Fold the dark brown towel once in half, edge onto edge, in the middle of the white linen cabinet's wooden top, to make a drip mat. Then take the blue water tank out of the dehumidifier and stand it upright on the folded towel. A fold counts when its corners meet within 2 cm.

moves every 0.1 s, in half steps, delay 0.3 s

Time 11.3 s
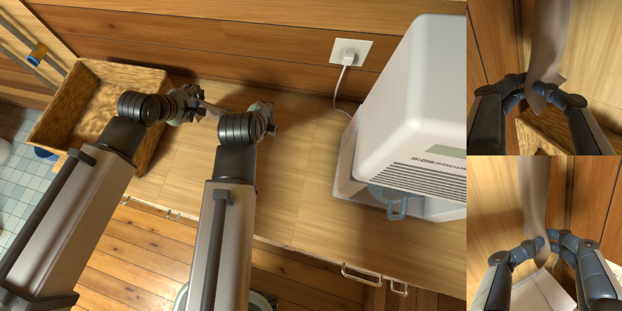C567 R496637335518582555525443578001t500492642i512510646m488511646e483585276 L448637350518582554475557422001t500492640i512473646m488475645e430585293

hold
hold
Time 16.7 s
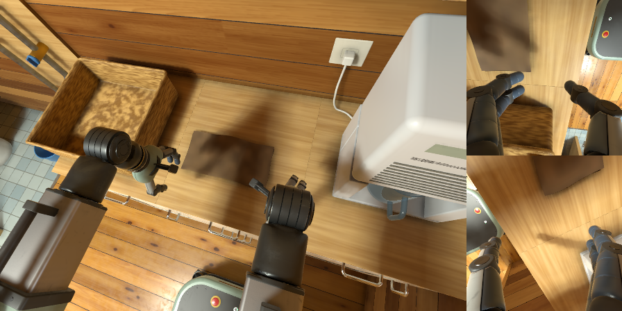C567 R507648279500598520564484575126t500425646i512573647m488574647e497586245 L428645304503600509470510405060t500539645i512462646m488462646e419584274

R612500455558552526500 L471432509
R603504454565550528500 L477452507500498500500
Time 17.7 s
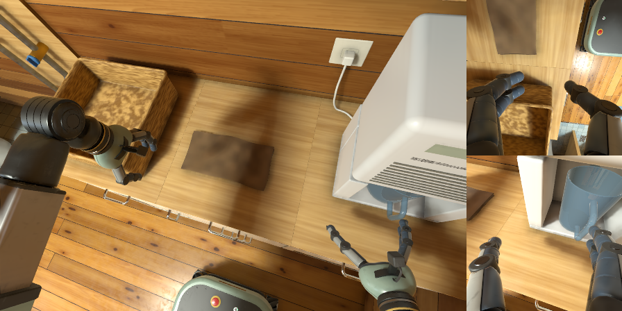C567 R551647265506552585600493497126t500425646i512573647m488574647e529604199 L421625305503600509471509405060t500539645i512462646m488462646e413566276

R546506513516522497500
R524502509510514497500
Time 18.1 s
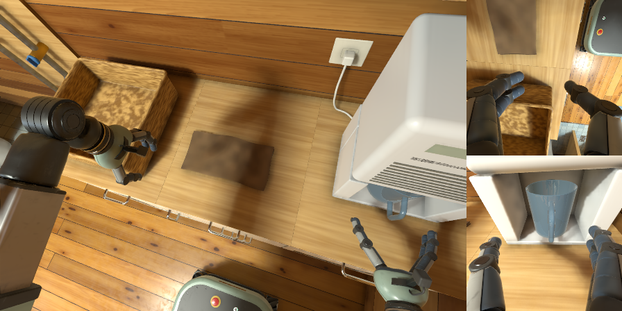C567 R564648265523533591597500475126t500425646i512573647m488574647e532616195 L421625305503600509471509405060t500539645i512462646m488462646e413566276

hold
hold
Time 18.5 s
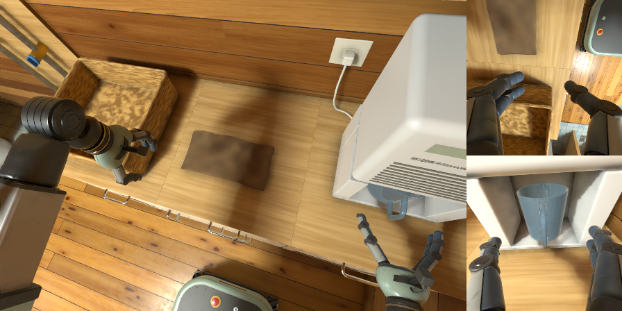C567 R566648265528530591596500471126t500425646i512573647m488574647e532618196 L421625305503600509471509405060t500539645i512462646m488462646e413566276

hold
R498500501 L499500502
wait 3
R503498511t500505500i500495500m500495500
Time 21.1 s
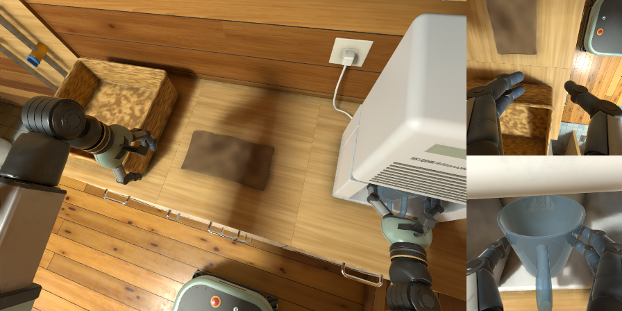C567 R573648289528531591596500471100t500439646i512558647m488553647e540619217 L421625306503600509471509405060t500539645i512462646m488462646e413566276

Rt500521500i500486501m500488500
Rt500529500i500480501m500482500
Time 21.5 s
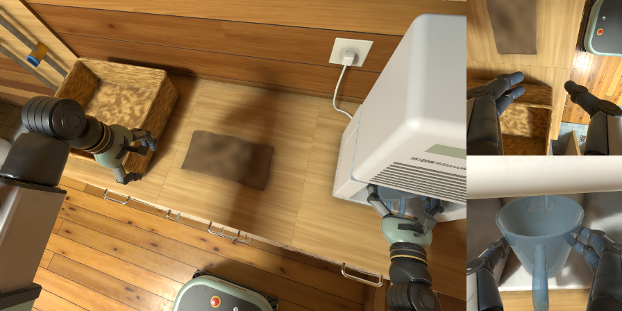C567 R573648289528531591596500471096t500440646i512556647m488552647e540619217 L421625306503600509471509405060t500539645i512462646m488462646e413566276

hold
hold
hold
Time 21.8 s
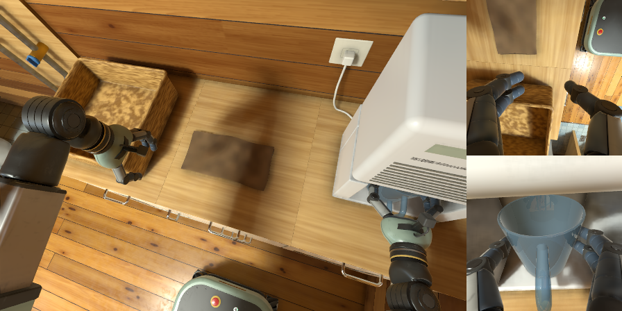C567 R573648289528531591596500471093t500443646i512555647m488551647e540619217 L421625306503600509471509405060t500539645i512462646m488462646e413566276

R499490496
R496482487501500502500
R491474465502496501500
R483472438502492501500
R475478405502484499500
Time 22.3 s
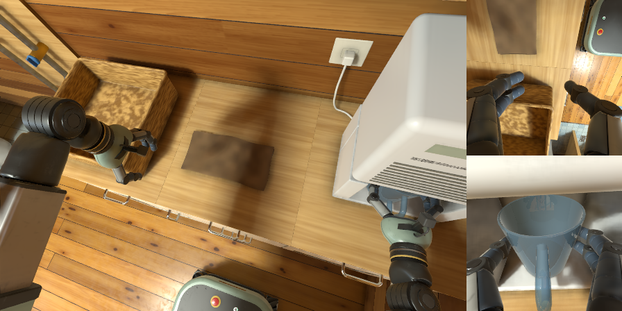C567 R573648289528531591596500471093t500443646i512555647m488551647e540619217 L421625306503600509471509405060t500539645i512462646m488462646e413566276

R466484381500476500500
R460490370498462501500
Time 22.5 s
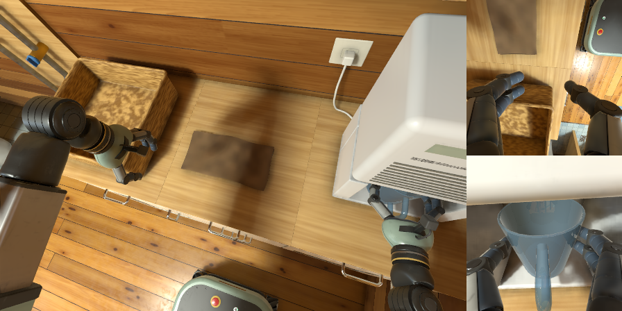C567 R573646287527531591596500471093t500443646i512555647m488551647e540618215 L421625306503600509471509405060t500539645i512462646m488462646e413566276

R449492373498450501500
R425490404498442501500
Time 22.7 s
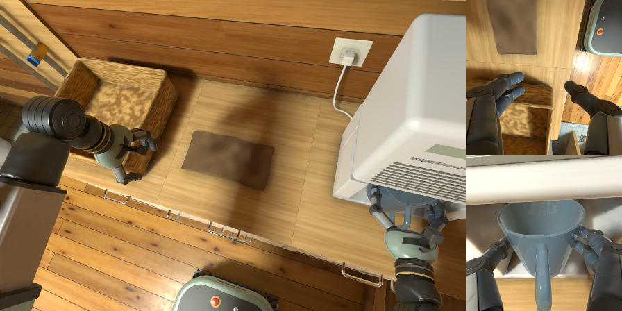C567 R571644280524531592597501475093t500443646i512555647m488551647e539616208 L421625306503600509471509405060t500539645i512462646m488462646e413566276

R396488442498442501500
R374486486498448501500
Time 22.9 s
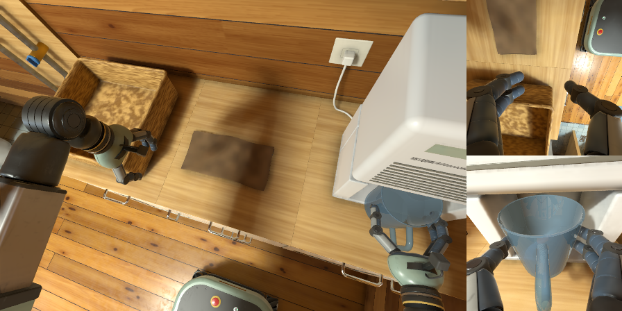C567 R568643270516531594599500483093t500443646i512555647m488551647e540614199 L421625306503600509471509405060t500539645i512462646m488462646e413566276

R366486520498454501500
R363484546500460500500
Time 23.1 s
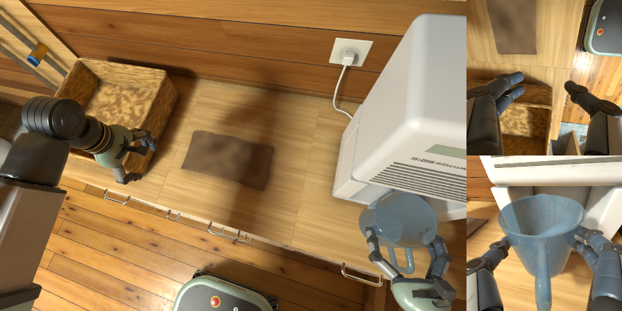C567 R563643260501531595600500499093t500443646i512555647m488551647e542614190 L421625306503600509471509405060t500539645i512462646m488462646e413566276

R367484564500464500500
R373486576500472500500
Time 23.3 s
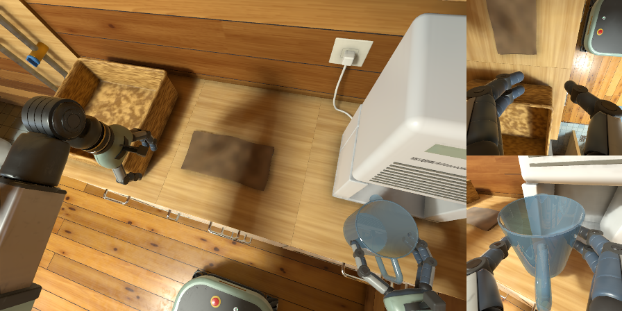C567 R552642257486532594599500514093t500443646i512555647m488551647e541612188 L421625306503600509471509405060t500539645i512462646m488462646e413566276

R380486587500478500500
R387488597500484500500
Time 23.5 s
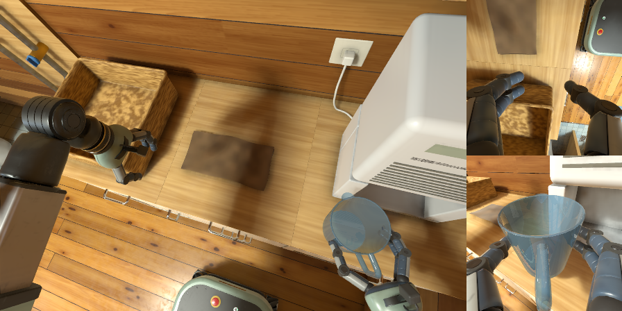C567 R541641260475532591597501526093t500443646i512555647m488551647e537611192 L421625306503600509471509405060t500539645i512462646m488462646e413566276

R394488605
R400490612500494500500
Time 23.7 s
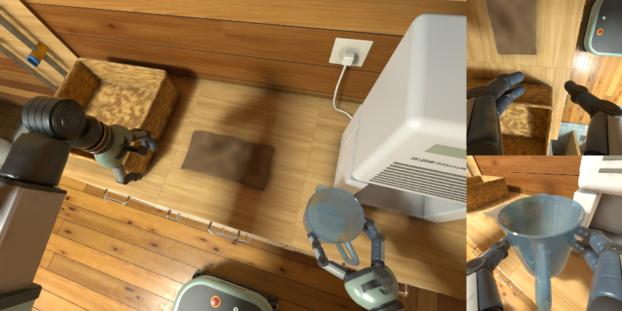C567 R530640266467532589594500534093t500443646i512555647m488551647e532610197 L421625306503600509471509405060t500539645i512462646m488462646e413566276

R403490615502496499500
R401494614502496499500
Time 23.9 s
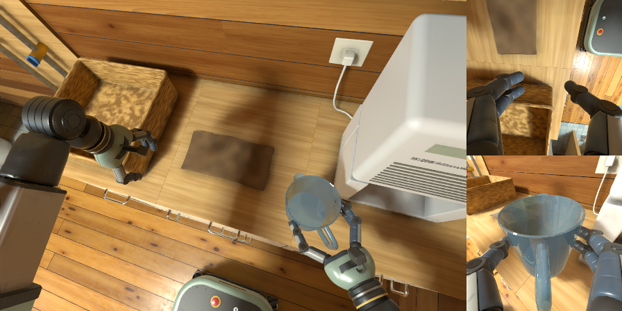C567 R520639274463533587592500539093t500443646i512555647m488551647e527609204 L421625306503600509471509405060t500539645i512462646m488462646e413566276

R397496609502496501500
R390500598
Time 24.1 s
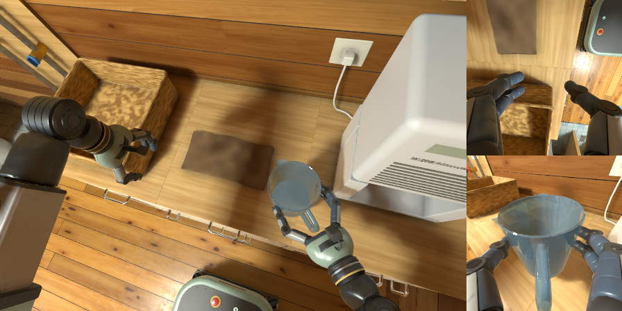C567 R512638283461533586591500541093t500443646i512555647m488551647e521609212 L421625306503600509471509405060t500539645i512462646m488462646e413566276

R383504590
R382508578500500500500
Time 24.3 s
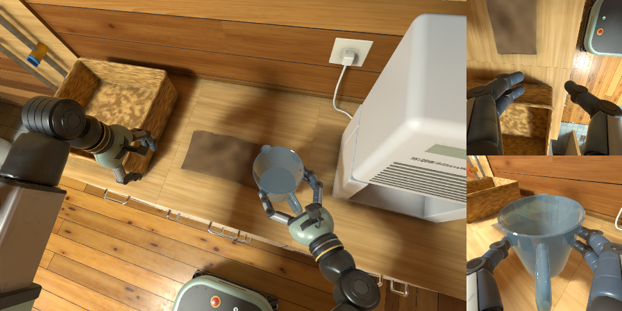C567 R504638293460533586591500542093t500443646i512555647m488551647e516609220 L421625306503600509471509405060t500539645i512462646m488462646e413566276

R386510566500502500500
R401510551
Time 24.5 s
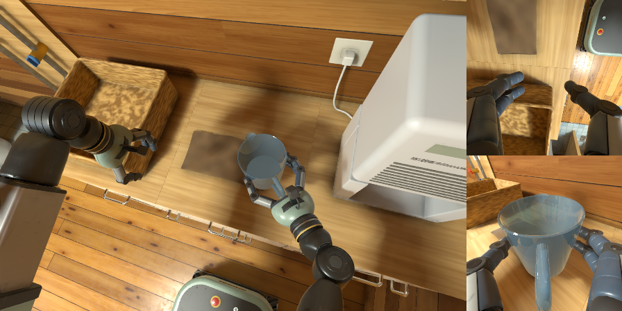C567 R495638301459532585590500543093t500443646i512555647m488551647e510609228 L421625306503600509471509405060t500539645i512462646m488462646e413566276

R417510538
R441506524
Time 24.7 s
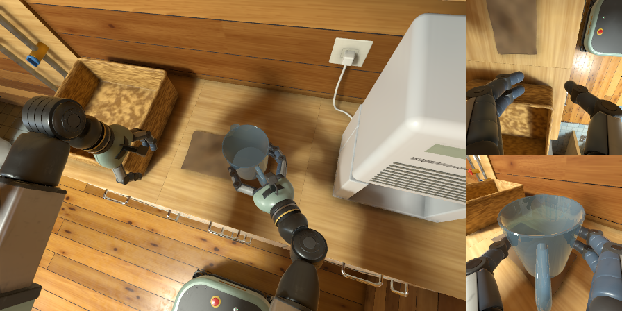C567 R485638308459532585590500544093t500443646i512555647m488551647e502610234 L421625306503600509471509405060t500539645i512462646m488462646e413566276

R460504514
R479500506
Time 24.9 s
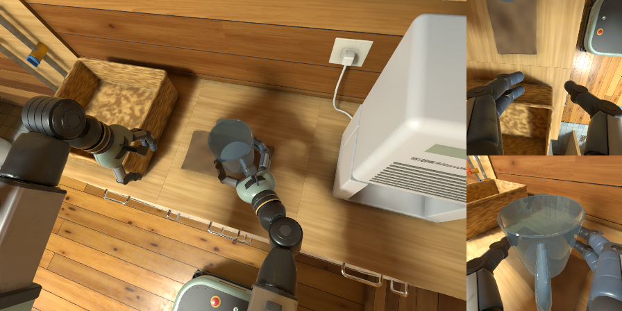C567 R476639313459532585590500543093t500443646i512555647m488551647e495611238 L421625306503600509471509405060t500539645i512462646m488462646e413566276

hold
R498498501
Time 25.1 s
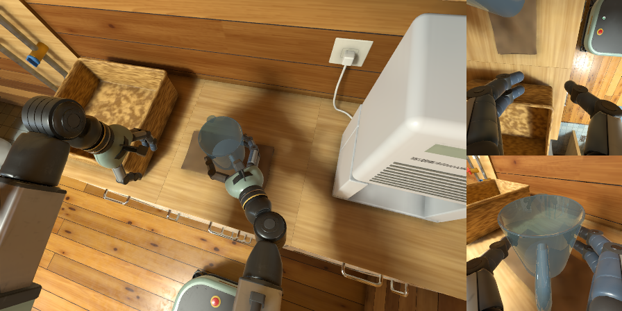C567 R470640316459532586590500543093t500443646i512555647m488551647e490612240 L421625306503600509471509405060t500539645i512462646m488462646e413566276

hold
hold
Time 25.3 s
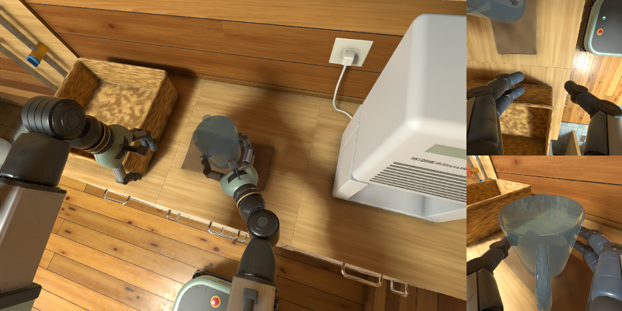C567 R468641316459532586590500543093t500443646i512555647m488551647e488612241 L421625306503600509471509405060t500539645i512462646m488462646e413566276

hold
hold
R502498499
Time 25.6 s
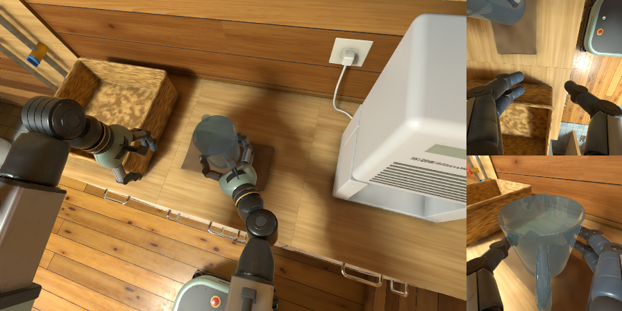C567 R467641316459532586590500543093t500443646i512555647m488551647e488612241 L421625306503600509471509405060t500539645i512462646m488462646e413566276

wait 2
R502504499
R501514498
R499526498500502500500
R500532500
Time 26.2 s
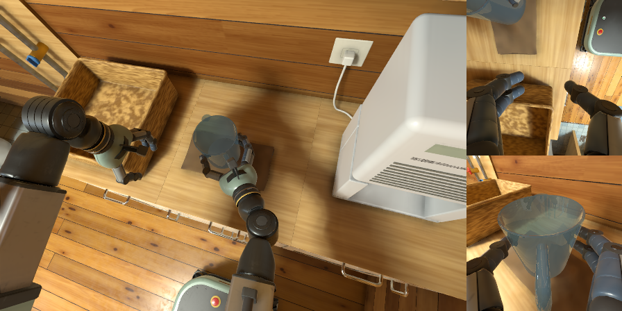C567 R468641317459532586590500543093t500443646i512555647m488551647e488612241 L421625306503600509471509405060t500539645i512462646m488462646e413566276

R500534500
R500530500
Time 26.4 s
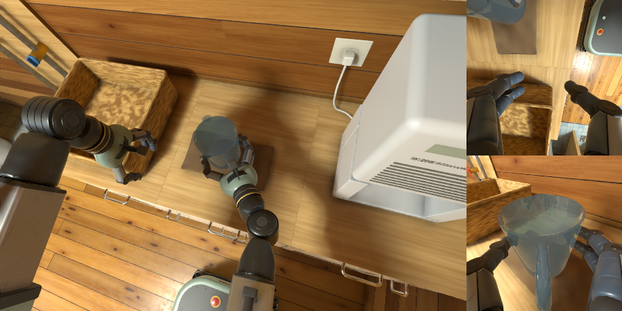C567 R468642316459532586590500543093t500443646i512555647m488551647e488613241 L421625306503600509471509405060t500539645i512462646m488462646e413566276

R500522500499500498500
R500512500
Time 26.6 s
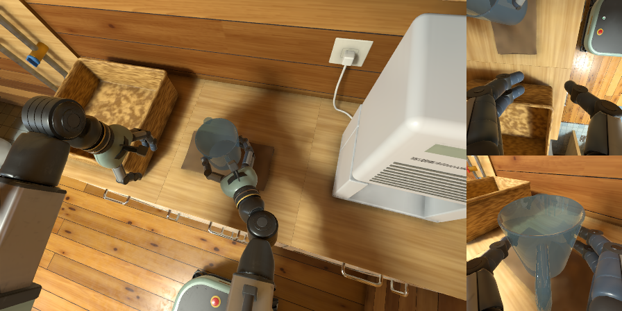C567 R468645316460532586591500542093t500443646i512555647m488551647e488615241 L421625306503600509471509405060t500539645i512462646m488462646e413566276

R499506498
hold
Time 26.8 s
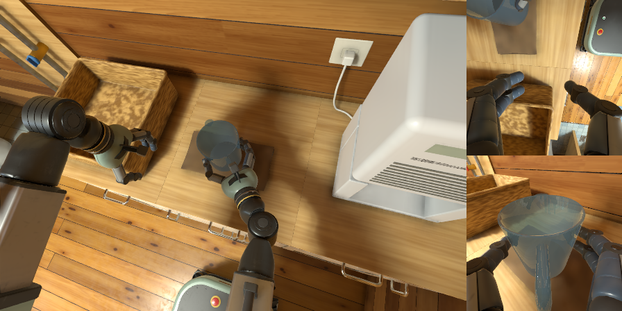C567 R468648316460532586591500542093t500443646i512555647m488551647e488618241 L421625306503600509471509405060t500539645i512462646m488462646e413566276

hold
hold
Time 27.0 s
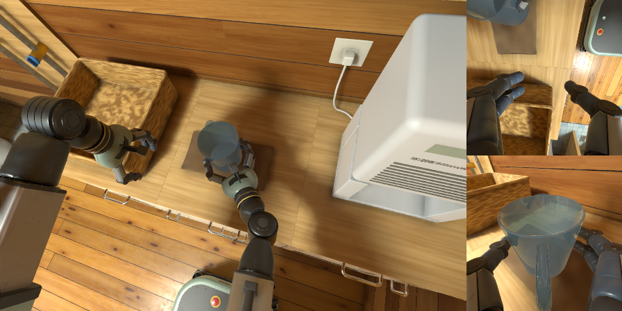C567 R468649317460533586591500542093t500443646i512555647m488551647e488619242 L421625306503600509471509405060t500539645i512462646m488462646e413566276

Rt500520500i500485500m500483499
Rt500507500i500495500m500494500
Rt500499500i500501500m500501500
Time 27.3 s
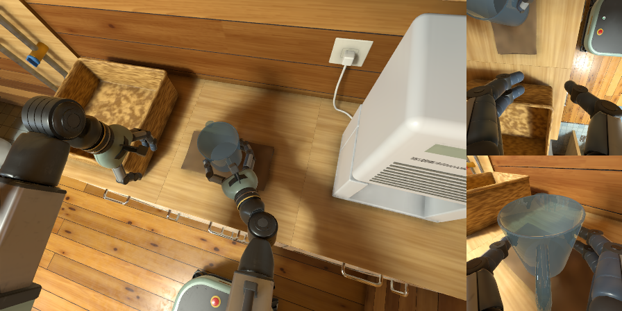C567 R468649316460533586591500542094t500442646i512555647m488551647e488619241 L421625306503600509471509405060t500539645i512462646m488462646e413566276

Rt500497500i500503500m500503500
Rt500496500i500505500m500505500
Rt500486499i500513500m500514500
Rt500488500m500514500
Rt500492500m500512500
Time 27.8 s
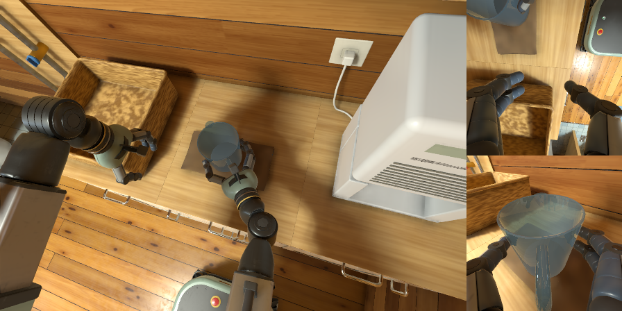C567 R468649316460533586591500542098t500440645i512556647m488553647e488619241 L421625306503600509471509405060t500539645i512462646m488462646e413566276

hold
Ri500501500
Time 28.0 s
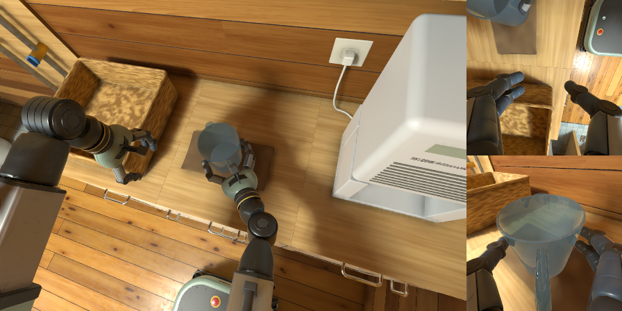C567 R468649316460533586591500542106t500436645i512561647m488557647e488619241 L421625306503600509471509405060t500539645i512462646m488462646e413566276

Rt500501500
hold
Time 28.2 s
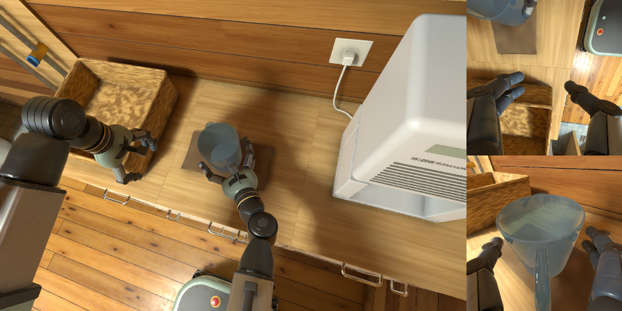C567 R468649316460533586591500542124t500428645i512569647m488567647e488619241 L421625306503600509471509405060t500539645i512462646m488462646e413566276

hold
R505498490
R512496478
R523490451
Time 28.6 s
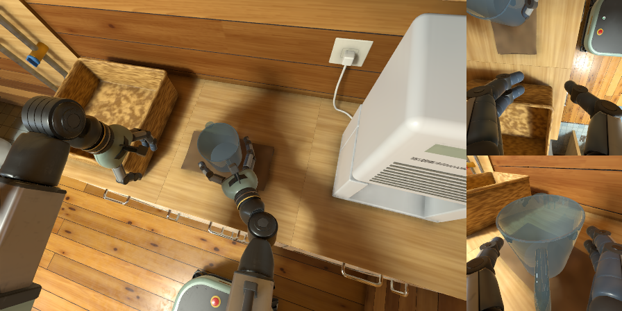C567 R468649316460533586591500542124t500429645i512570647m488570647e488619241 L421625306503600509471509405060t500539645i512462646m488462646e413566276

R533480429498498501500
R542466412493494496500
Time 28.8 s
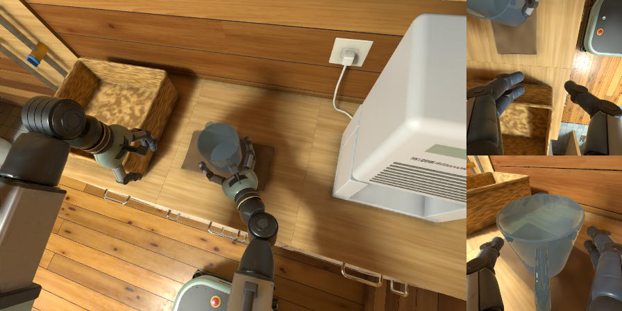C567 R468649316460533586591500542124t500429645i512570647m488570647e488619241 L421625306503600509471509405060t500539645i512462646m488462646e413566276

R549454406485488492500
R548448410480482489500
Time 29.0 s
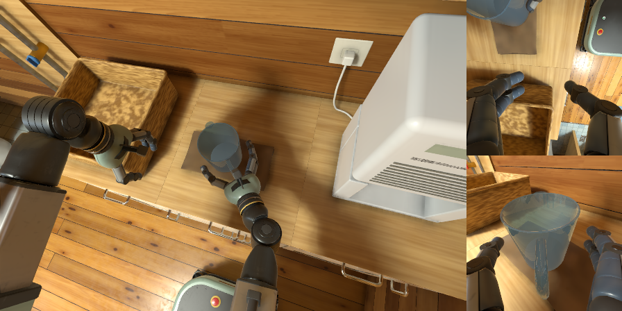C567 R470648312460533586591500542124t500429645i512570647m488570647e489619238 L421625306503600509471509405060t500539645i512462646m488462646e413566276

R543448422476480489500
R534458441478484490500
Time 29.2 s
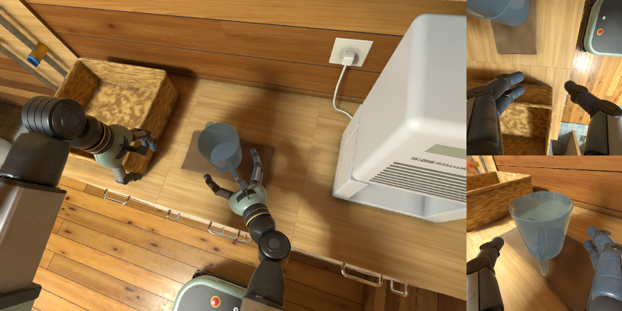C567 R473646304459535584590500544124t500429645i512570647m488570647e492616232 L421625306503600509471509405060t500539645i512462646m488462646e413566276

R524468461483488493500
R514482479
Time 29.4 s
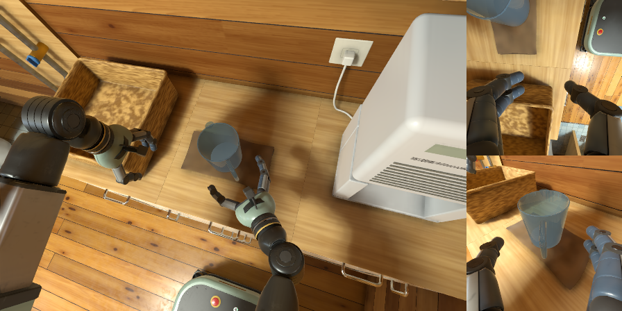C567 R477641297456541580588499548124t500429645i512570647m488570647e496609226 L421625306503600509471509405060t500539645i512462646m488462646e413566276

R507490489495496497500
hold
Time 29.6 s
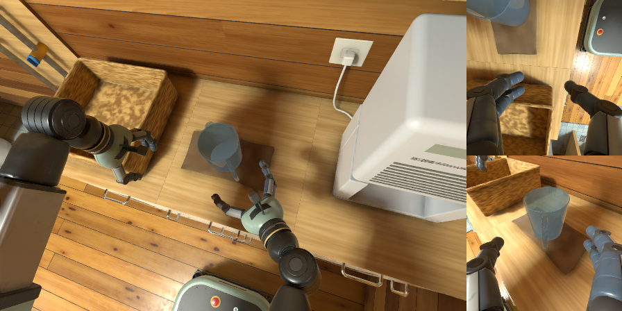C567 R480638292454547575585500552124t500429645i512570647m488570647e499603224 L421625306503600509471509405060t500539645i512462646m488462646e413566276

hold
hold
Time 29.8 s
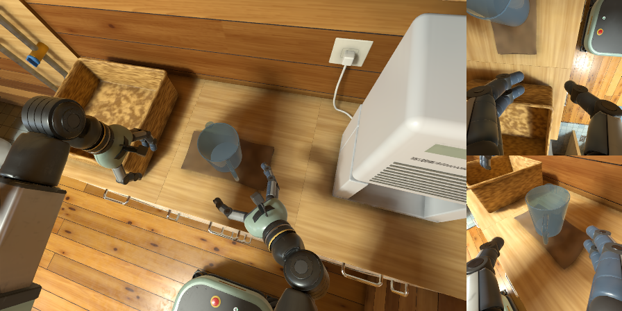C567 R481637290453549573584501554124t500429645i512570647m488570647e501600223 L421625306503600509471509405060t500539645i512462646m488462646e413566276

hold
hold
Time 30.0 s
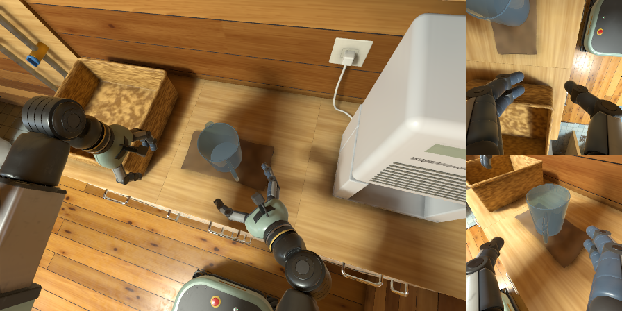C567 R481637290453550573584501554124t500429645i512570647m488570647e501599223 L421625306503600509471509405060t500539645i512462646m488462646e413566276

hold
hold
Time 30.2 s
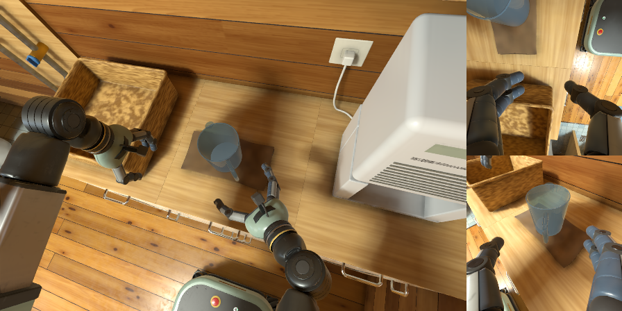C567 R481637290453550573584500554124t500429645i512570647m488570647e501599223 L421625306503600509471509405060t500539645i512462646m488462646e413566276

hold
hold
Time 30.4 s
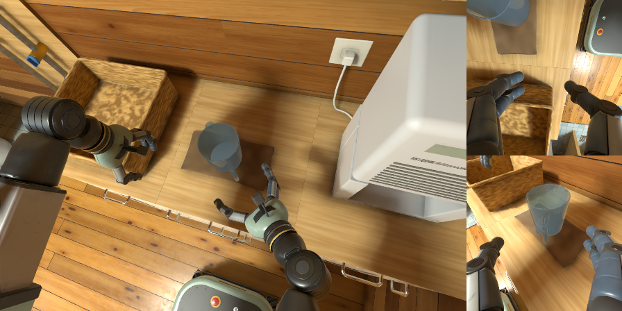C567 R481637290453550573584500554124t500429645i512570647m488570647e501599223 L421625306503600509471509405060t500539645i512462646m488462646e413566276

hold
hold
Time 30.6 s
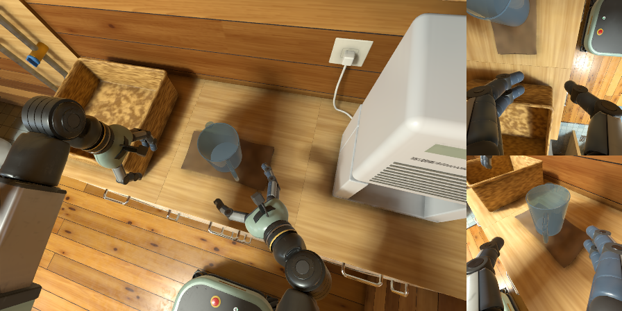C567 R481637290453550573584500554124t500429645i512570647m488570647e501599223 L421625306503600509471509405060t500539645i512462646m488462646e413566276

hold
